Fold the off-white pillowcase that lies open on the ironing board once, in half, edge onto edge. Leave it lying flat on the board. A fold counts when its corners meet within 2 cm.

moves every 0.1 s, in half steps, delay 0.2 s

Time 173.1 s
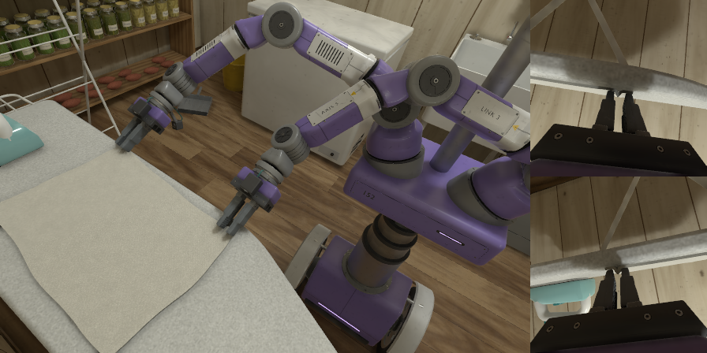C545 R422637397445550433578500437012e517567440 L493637339445550433577500437014e588568390

R506506495 L494506505501500498493
R505506496 L495506504
R505506496 L495506504
R505506496 L493506503
hold
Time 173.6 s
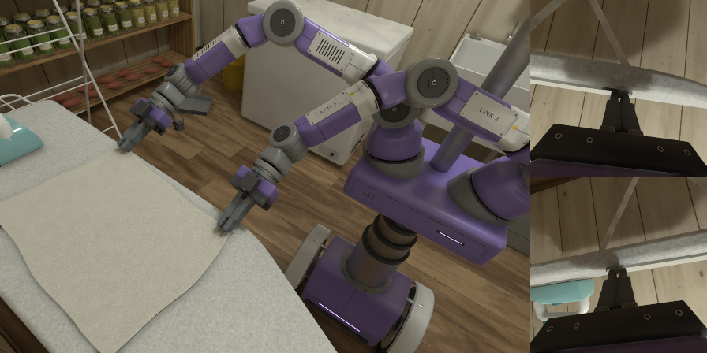C545 R423637396445550433578500437004e518566440 L492637340445549432577499437005e588569390

R502506497
R501506498501500498500
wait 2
R502498497506500499500 L499498502507502500500
R502490497512502501500 L499490502513504502500
R504474498519506504500 L503474499522506503500
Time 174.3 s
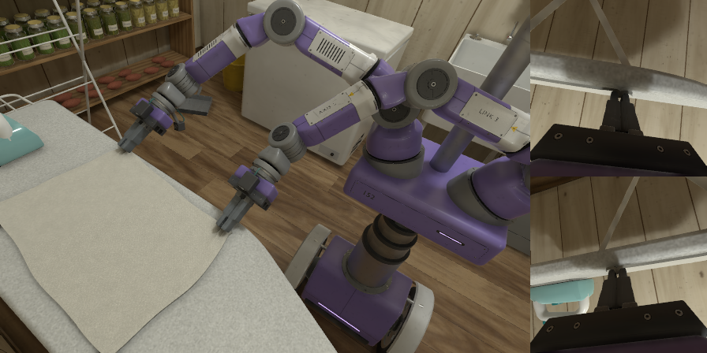C545 R424637396445550433577501437004e518566440 L492637340445550433577499437005e588570389

R506460499528508505500 L506460499528508505500
R509452497533510505500 L509452501533510505500
R511454498534510506500 L512454501533510505500
R513456502535512505500 L517454504535510505500
R519456504534512504500 L523456509535512505500
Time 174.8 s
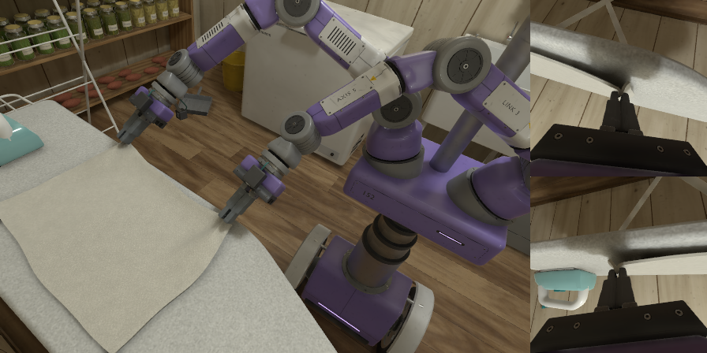C545 R425628395439562450573519434004e522553435 L493628341439562450573518434005e591556383

R528456502534512504500 L534456511534512504500
R533460505533512505500 L539460514534512504500
R532466507528510505500 L539466514528510505500
R530476509524510504500 L537474513522510503500
R529480507522510503500 L535480516521510502500
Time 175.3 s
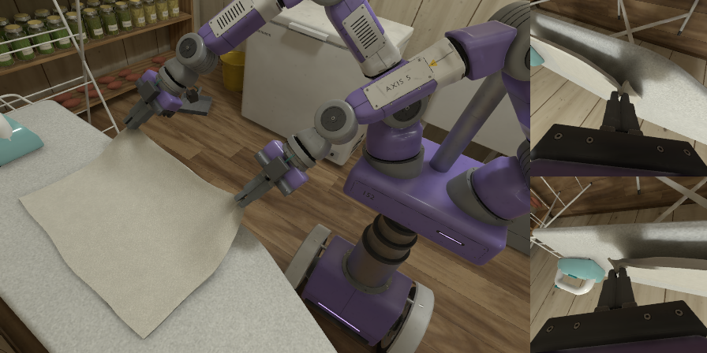C545 R432617396432570477564542436004e532535421 L501616343432570478564542436005e602536365

R530480509521508502500 L536480515521508502500
R532478507519508504500 L540480515521508502500
R533480508519510504500 L544478518522508503500
R532480507519510504500 L539480517519508504500
R527480506519508504500 L534484514517508504495
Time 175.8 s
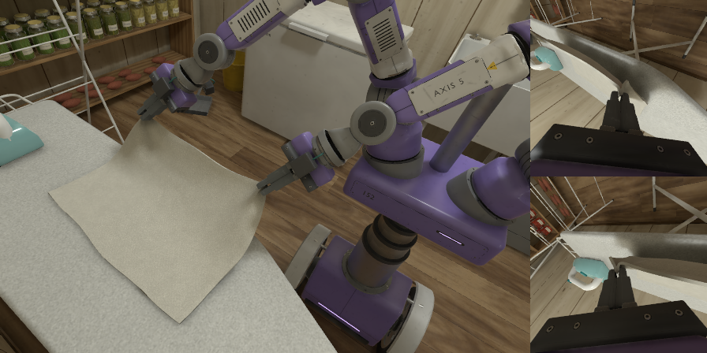C545 R441611398429570496558555440004e542527405 L511610348429571497558555440005e613528351

R520484506513506502500 L524488511512506501500
L511494505
hold
R499502502502500501500
hold
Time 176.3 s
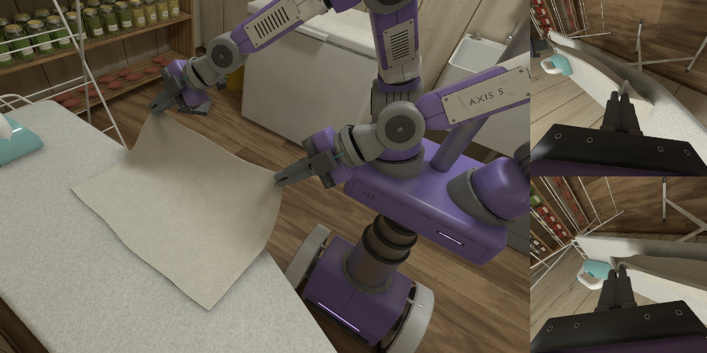C545 R446607399428569507554563444004e550525391 L518607350428569507554562444003e622525340

R500500500
hold
hold
hold
hold
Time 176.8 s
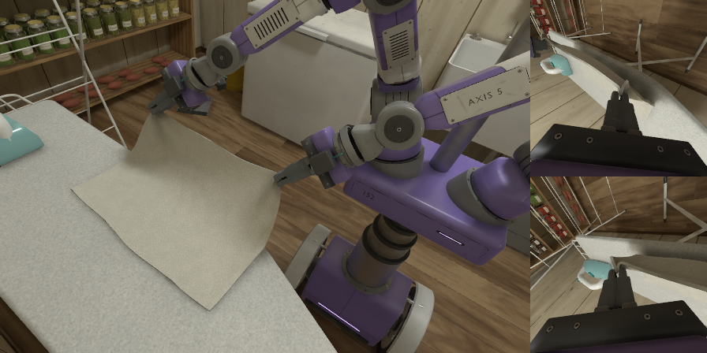C545 R446607399427568508554563444004e550525390 L517607350428569507554562444003e622525340

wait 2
R492500487501500498500 L491502484503500499500
R482502473502500497500 L479502467504500498500
R468504451506500495500 L463506441506500495500
R456506436507500493500 L449508426507502493500
R450510427509502494500 L443512417509502494500
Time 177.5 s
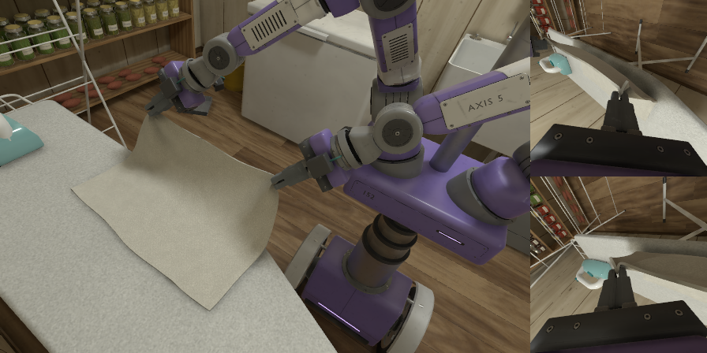C545 R444607397428569508554563445004e549527387 L515607347429570508555562444003e621528335

R447516425509502494500 L443516417509500494500
R445524424510500492500 L445522421509500494500
R445532428507500493500 L446530427507500493500
R452544436507500493500 L450544435507498493500
R458556445508500496500 L458556445506498495500
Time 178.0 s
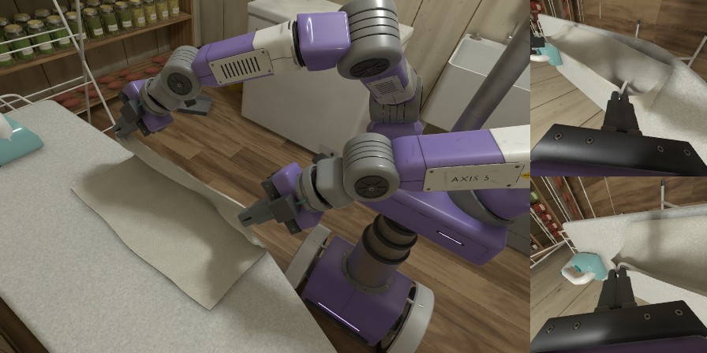C545 R431611378433573515558563449004e542546366 L501611327434574514559563449003e612549314

R467566456508498496500 L467566456507500497500
R475568466505498496500 L476568467507500497500
R483554479504500498500 L484556477
R491538489e485542497 L492538487501498498500
R496518495e492522497 L497518493
